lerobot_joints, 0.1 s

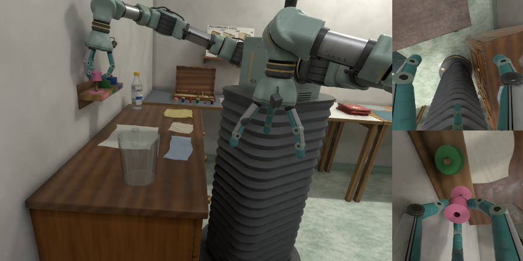R joints 111 27 -107 57 -110 104 68, 664 -267 421, 17 -4 -98, -27 96 -9, 41, tips 0 -28 146, 25 14 146, -25 15 146. L joints 94 67 -77 128 -124 127 2, 364 318 355, 0 0 -100, 97 -26 0, 142, tips 0 82 147, 71 -41 147, -71 -41 147. Torso joints 394. Base. Camera 776 696 565, -47 -81 -35, -88 47 7
{"right_j1.pos": 110.9, "right_j2.pos": 27.4, "right_j3.pos": -107.2, "right_j4.pos": 56.9, "right_j5.pos": -110.3, "right_j6.pos": 104.4, "right_j7.pos": 68.4, "right_grip.pos": 29, "right_thumb_x.pos": 0.0, "right_thumb_y.pos": -27.7, "right_thumb_z.pos": 145.8, "right_index_x.pos": 24.8, "right_index_y.pos": 14.5, "right_index_z.pos": 145.9, "right_middle_x.pos": -25.2, "right_middle_y.pos": 14.5, "right_middle_z.pos": 145.9, "left_j1.pos": 93.8, "left_j2.pos": 67.5, "left_j3.pos": -77.4, "left_j4.pos": 128.2, "left_j5.pos": -124.0, "left_j6.pos": 127.2, "left_j7.pos": 1.8, "left_grip.pos": 100, "left_thumb_x.pos": 0.0, "left_thumb_y.pos": 82.0, "left_thumb_z.pos": 146.6, "left_index_x.pos": 71.1, "left_index_y.pos": -41.0, "left_index_z.pos": 146.5, "left_middle_x.pos": -71.1, "left_middle_y.pos": -41.1, "left_middle_z.pos": 146.5, "t1.pos": 394.0, "forward.pos": 0.0, "left.pos": 0.0, "turn_left.pos": 0.0}

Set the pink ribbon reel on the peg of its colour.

{"right_j1.pos": 109.1, "right_j2.pos": 28.3, "right_j3.pos": -106.7, "right_j4.pos": 58.6, "right_j5.pos": -110.7, "right_j6.pos": 102.4, "right_j7.pos": 70.3, "right_grip.pos": 19, "right_thumb_x.pos": 0.0, "right_thumb_y.pos": -12.8, "right_thumb_z.pos": 140.3, "right_index_x.pos": 5.9, "right_index_y.pos": 3.3, "right_index_z.pos": 137.3, "right_middle_x.pos": -6.6, "right_middle_y.pos": 3.4, "right_middle_z.pos": 137.4, "left_j1.pos": 93.8, "left_j2.pos": 67.5, "left_j3.pos": -77.4, "left_j4.pos": 128.2, "left_j5.pos": -124.0, "left_j6.pos": 127.2, "left_j7.pos": 1.9, "left_grip.pos": 100, "left_thumb_x.pos": 0.0, "left_thumb_y.pos": 82.0, "left_thumb_z.pos": 146.6, "left_index_x.pos": 71.1, "left_index_y.pos": -41.0, "left_index_z.pos": 146.5, "left_middle_x.pos": -71.1, "left_middle_y.pos": -41.1, "left_middle_z.pos": 146.5, "t1.pos": 394.0, "forward.pos": 0.0, "left.pos": 0.0, "turn_left.pos": 0.0}
